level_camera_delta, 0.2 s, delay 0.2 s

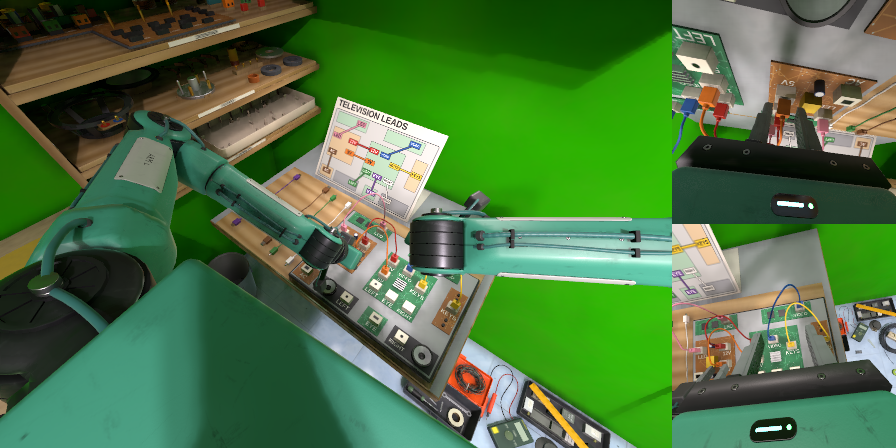R 220 461 321, 40 77 51, 79 0 -62, 55. L 46 626 423, 38 79 48, -79 0 62, 30. Base. Head 32 50. Camera 708, 0 77 64, 100 0 0

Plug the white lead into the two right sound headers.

R500500500 L459450498468499525500 E500500
